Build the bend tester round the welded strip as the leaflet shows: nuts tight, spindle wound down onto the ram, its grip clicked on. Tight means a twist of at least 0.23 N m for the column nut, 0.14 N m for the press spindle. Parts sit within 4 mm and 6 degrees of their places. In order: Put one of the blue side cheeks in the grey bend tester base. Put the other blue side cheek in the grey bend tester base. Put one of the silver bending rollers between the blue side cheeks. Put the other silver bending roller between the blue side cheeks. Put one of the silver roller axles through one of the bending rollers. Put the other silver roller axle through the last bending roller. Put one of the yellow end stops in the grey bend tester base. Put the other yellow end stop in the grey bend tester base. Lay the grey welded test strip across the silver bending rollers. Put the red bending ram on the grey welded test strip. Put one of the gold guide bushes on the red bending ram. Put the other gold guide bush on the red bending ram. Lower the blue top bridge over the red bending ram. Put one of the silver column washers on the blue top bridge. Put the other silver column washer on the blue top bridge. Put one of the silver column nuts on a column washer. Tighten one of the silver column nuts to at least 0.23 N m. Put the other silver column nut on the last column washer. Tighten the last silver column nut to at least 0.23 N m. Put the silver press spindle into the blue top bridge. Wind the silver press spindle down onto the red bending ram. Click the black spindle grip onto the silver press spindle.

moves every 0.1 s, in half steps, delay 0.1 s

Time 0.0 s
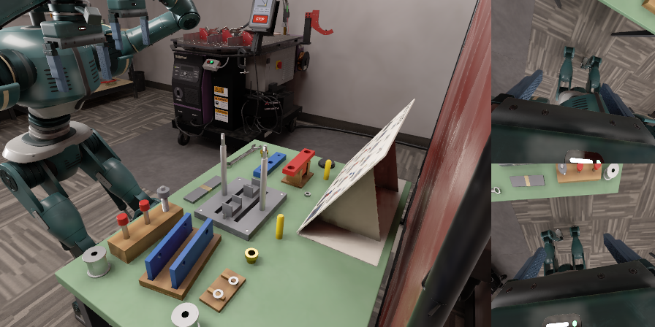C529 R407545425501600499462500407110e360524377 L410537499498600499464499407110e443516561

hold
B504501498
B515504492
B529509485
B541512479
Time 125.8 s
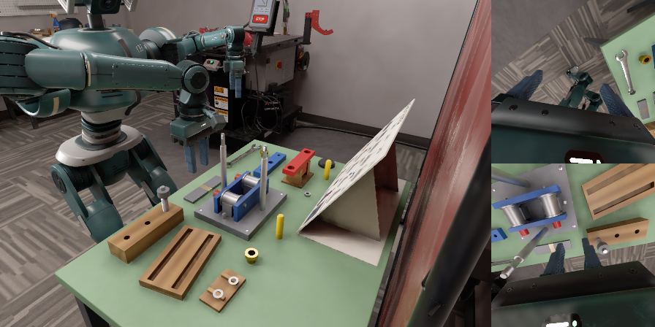C529 R468592414501600499447500415034e406525374 L489588551499600498525498403110e440549610

B531500500
B539500500
B536500500
B524500500
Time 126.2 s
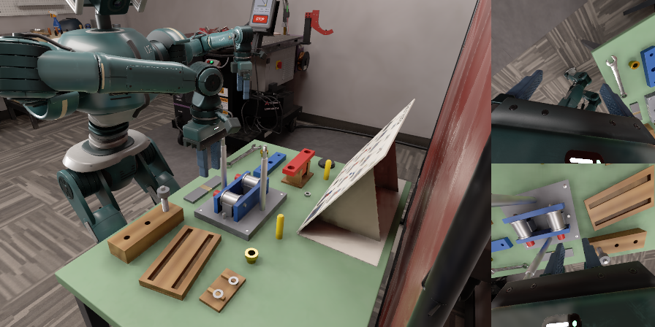C529 R480593407501600499447500415034e419525366 L501588544499600498525499403110e453549602

hold
hold
hold
hold
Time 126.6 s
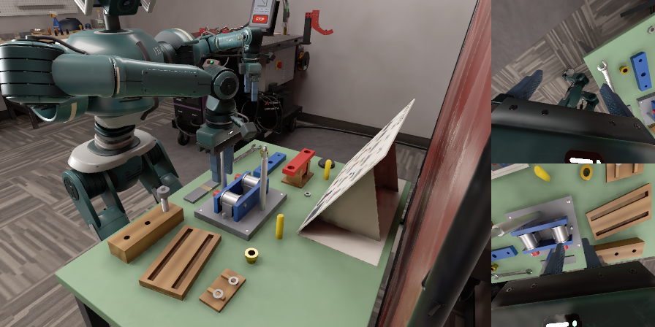C529 R483592405501600499447500415034e420525365 L504588542499600498525498403110e455549601

hold
hold
hold
R504500498500506500500
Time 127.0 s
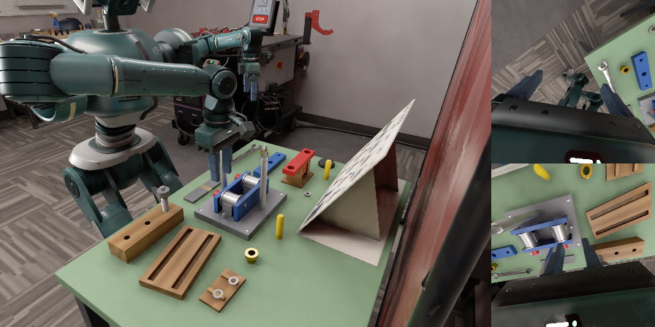C529 R483593405501600499447500415034e420525365 L503588542499600498525498403110e455549601

R508502496500512500500
R512502493500518500500
R518500493500522500500
R522500491500528500500
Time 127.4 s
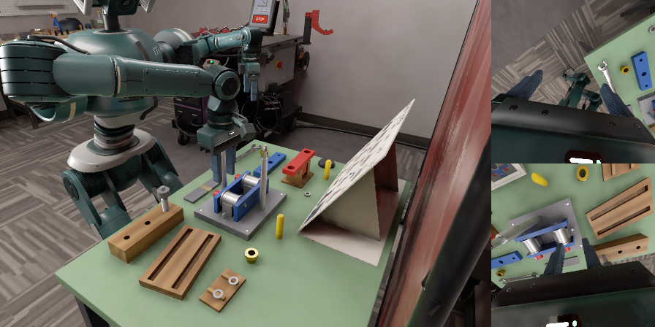C529 R486593404501600499436500423034e422525366 L504588542499600498525498403110e455549601

R524502489500532500500
R523502487500534500500
R523502487500534500500
R523502487500534500500
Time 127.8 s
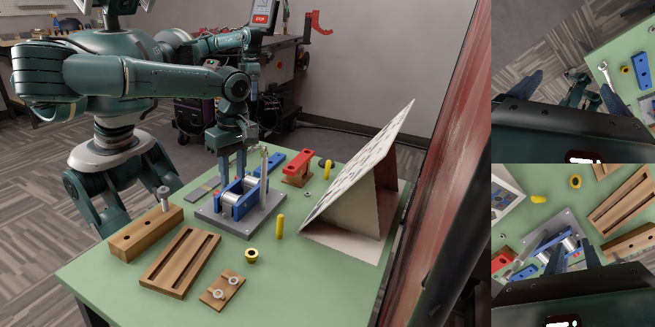C529 R492593401501600499419500442034e425526368 L504588542499600498525498403110e455549601

R526502489500534500500
R526502489500534500500
R524502489500532498500
R524504489500534498500
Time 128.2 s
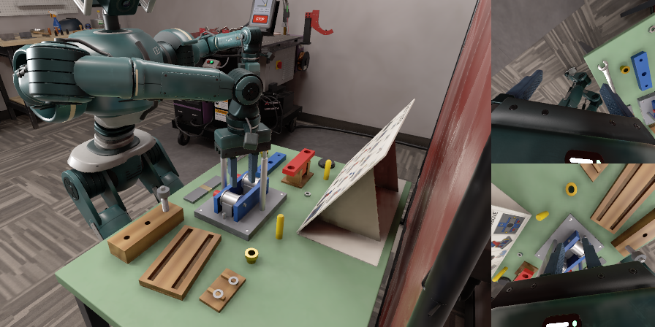C529 R498593399500600499406500465034e428527370 L504588542499600498525498403110e455549601

R526504489500534500500e517498515
R528504491500534500500
R528504493498532500500
R526506493500532500500
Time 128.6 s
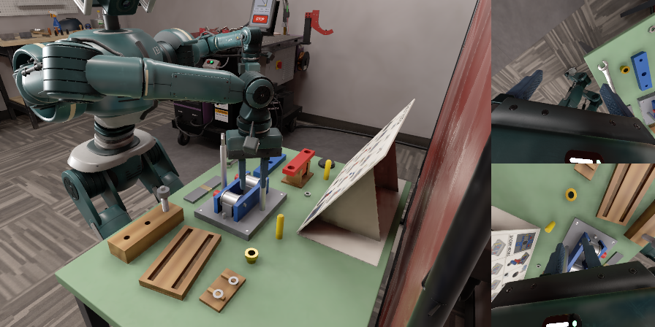C529 R504594397500600499400500491034e432527374 L504588542499600498525498403110e455549601

R526508495500534500500
R526508497500534500500
R528508497500534498500
R528510495498534498500
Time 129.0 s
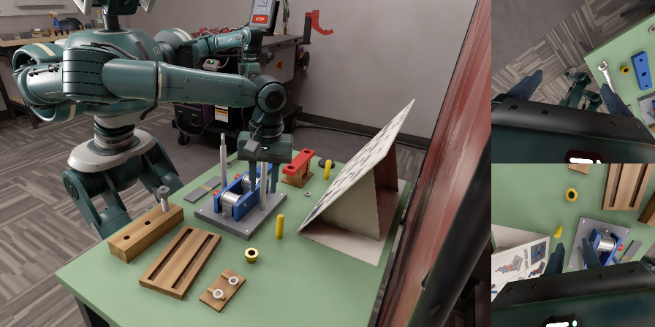C529 R510596396500600499401500517034e437529378 L504588542499600498525498403110e455549601

R528510497498534500500
R528510497500534500500
R528510497500532500500
R526516497500530500500
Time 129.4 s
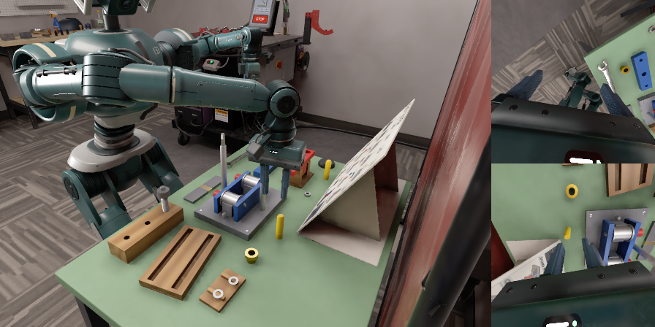C529 R517598394499600499409500542034e442533384 L504588542499600498525498403110e455549601

R522524499500526498500
R512538499500514498500
R504546498
R500540500500500500500
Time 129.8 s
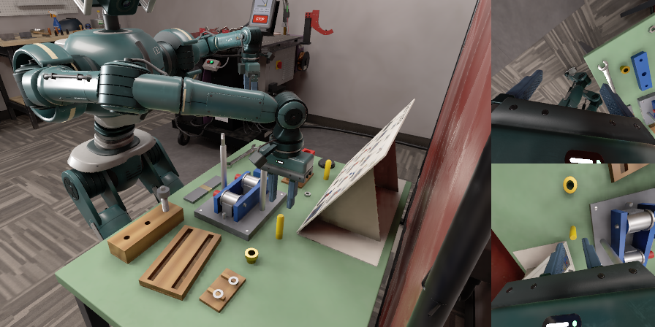C529 R520606394499600499415500553034e445538386 L504588542499600498525498403110e455549601

R500526502
R500516500
R500508498
R500504498
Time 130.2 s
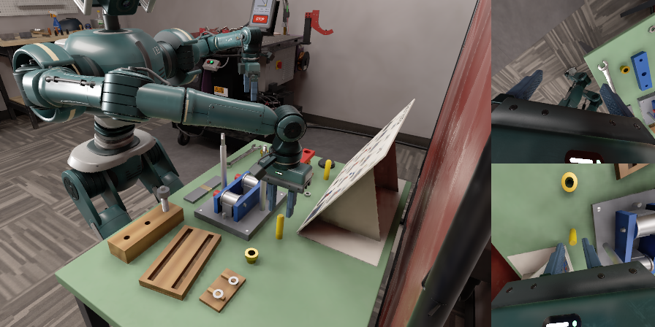C529 R520610394499600499415500553034e445540387 L504588542499600498525498403110e455549601

hold
hold
hold
R500504500500500500503
R500508500500500500497
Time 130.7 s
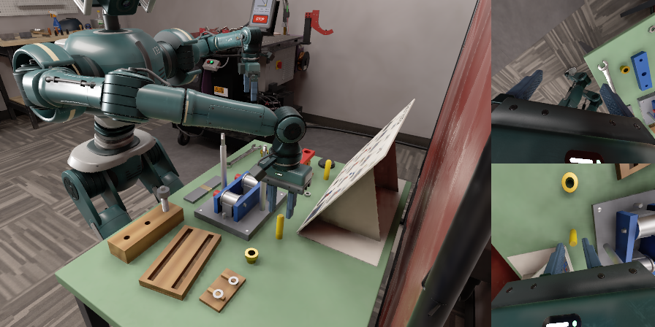C529 R520611394499600499415500553036e445541386 L504588542499600498525498403110e455549601

R500516500
R502520500500500500495
R502520502
R502518502
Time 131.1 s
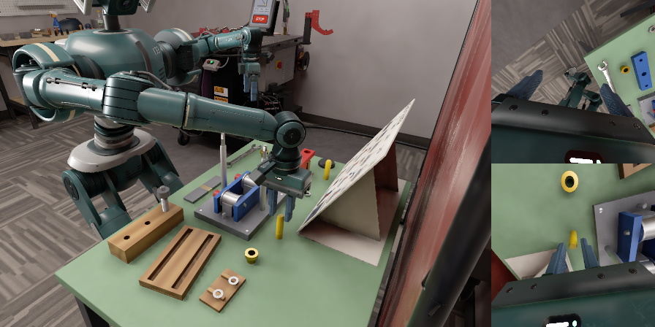C529 R520614394499600499415500553029e446543387 L504588542499600498525498403110e455549601

R500514500
R500510500
R500506500
R500502500500500500503
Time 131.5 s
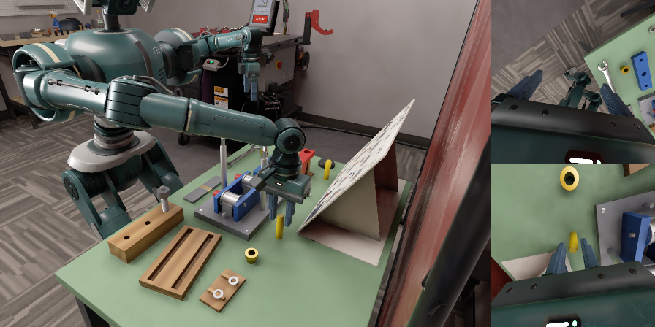C529 R521617394499600499415500553029e446544387 L504588542499600498525498403110e455549601

hold
R500500500500500500496
hold
hold
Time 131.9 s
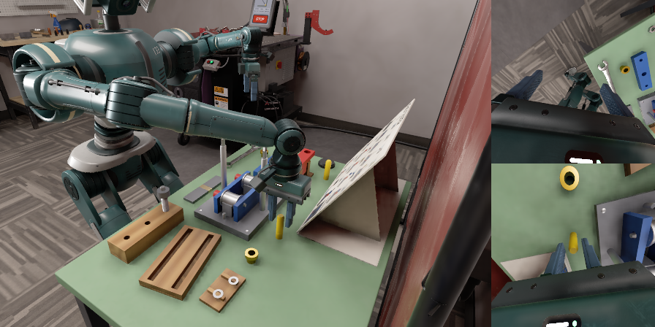C529 R521617394499600499415500553028e446544387 L504588542499600498525498403110e455549601

hold
hold
R500500500500500500472
hold
hold
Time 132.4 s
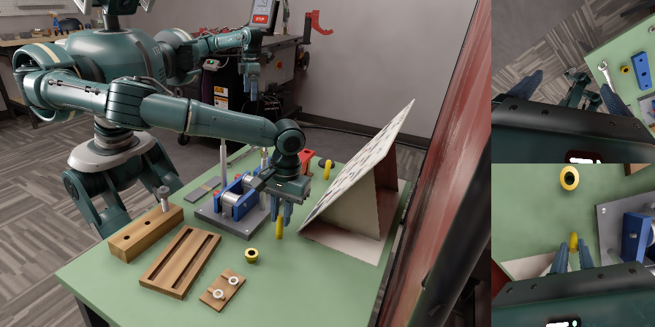C529 R521617394499600499415500553016e446544387 L504588542499600498525498403110e455549601

hold
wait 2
R500492500
R500480500
R500466498
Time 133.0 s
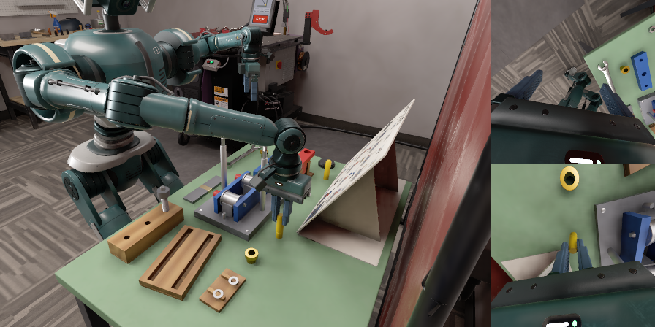C529 R521615394499600499415500553016e446543387 L504588542499600498525498403110e455549601

R500458498
R498448498
R496444500
R488448501e488460491
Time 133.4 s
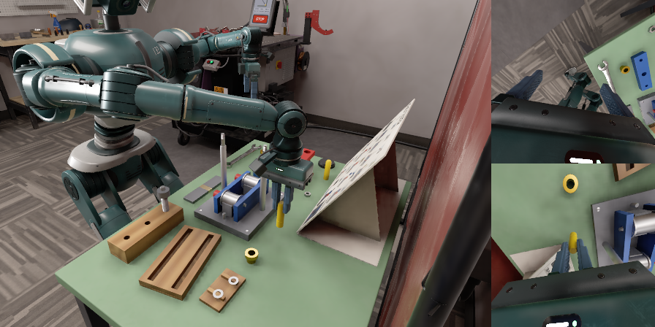C529 R520604394499600499415500553016e445537386 L504588542499600498525498403110e455549601

R476460501
R462474502
R450484504
R442490503
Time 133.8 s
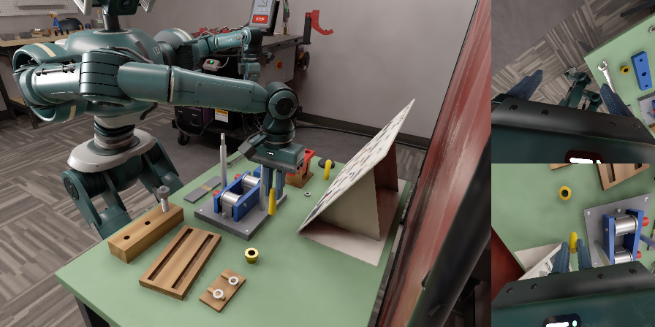C529 R512598394500600499415500553016e438529379 L504588542499600498525498403110e455549601

R440492505
R442494507
R442496511
R447498520
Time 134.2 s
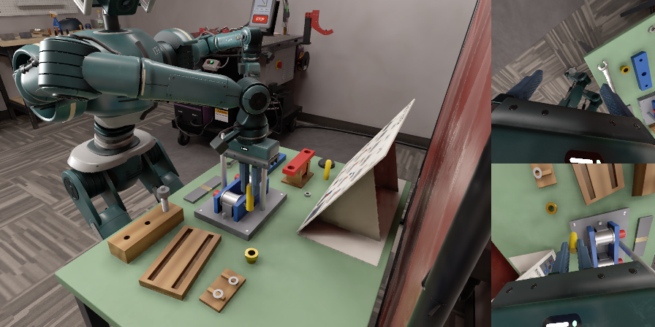C529 R499597396500600499415500553016e428524371 L504588542499600498525498403110e455549601

R451502528
R453504534
R456506536e484484495
R469514527
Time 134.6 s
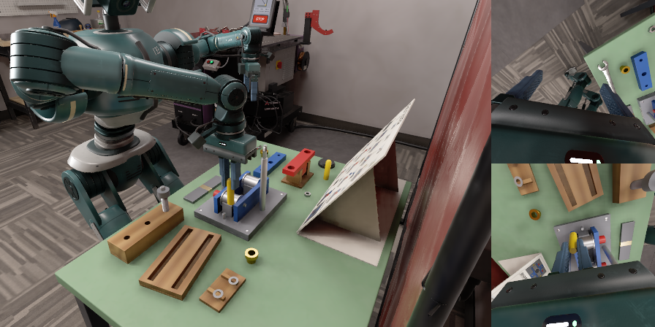C529 R488597403500600499415500553016e423521369 L504588542499600498525498403110e455549601

R483520517
R494520508
R500518504
R500514502
